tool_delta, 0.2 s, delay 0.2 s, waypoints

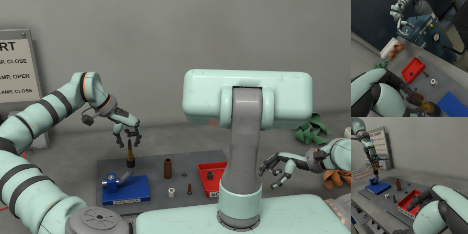R 254 658 759, -69 64 -33, -44 0 90, 26, tips 13 13 104, 13 66 105, 5 37 62. L -123 614 853, 0 100 0, -99 0 -14, 15, tips 13 -20 105, 13 -59 106, 6 -37 62. Base. Camera 805, 1 52 85, 100 -1 0

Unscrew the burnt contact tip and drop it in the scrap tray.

R499500500500500500501t500499499i500500500m500500500 L499499501499501553499t500500500m500500499 B500500500
